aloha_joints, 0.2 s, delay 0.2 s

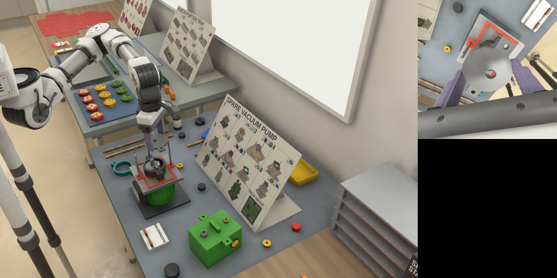R joints -37 104 80 127 73 89 134, 566 -179 259, 1 0 -100, -71 -71 0, 73. Torso joints 681. Base. Camera 294 -1088 953, 36 71 -60, 88 -47 -3
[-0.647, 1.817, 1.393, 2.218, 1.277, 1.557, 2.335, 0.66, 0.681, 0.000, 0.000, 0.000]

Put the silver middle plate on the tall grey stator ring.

[-0.643, 1.817, 1.396, 2.214, 1.277, 1.558, 2.336, 0.57, 0.681, -0.014, 0.016, 0.007]
